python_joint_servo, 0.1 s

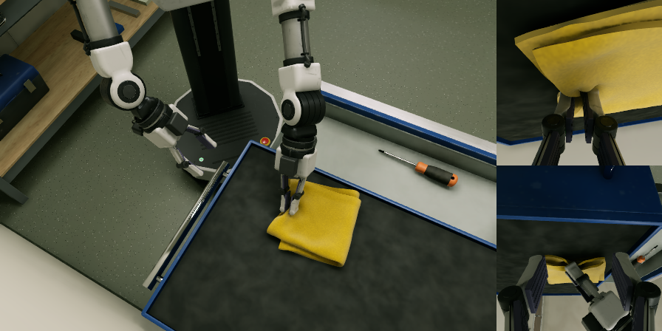R joints 136 -2 98 70 -32 -111, 653 -130 1054, 36 48 -80, -80 60 0, 60. L joints 115 -18 61 40 -20 -62, 791 21 993, 53 -27 -80, 66 72 19, 8. Torso joints 700. Camera 1087 -117 1766, -47 9 -88, 28 96 -5
right.servo_j([2.372, -0.042, 1.712, 1.217, -0.551, -1.934])
right.gripper.move(0.060)
left.servo_j([2.006, -0.306, 1.069, 0.700, -0.343, -1.078])
left.gripper.move(0.008)
torso.move(0.700)

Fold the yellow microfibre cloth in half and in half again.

right.servo_j([2.373, -0.042, 1.713, 1.218, -0.550, -1.935])
left.servo_j([2.033, -0.298, 1.062, 0.659, -0.383, -1.034])
left.gripper.move(0.007)
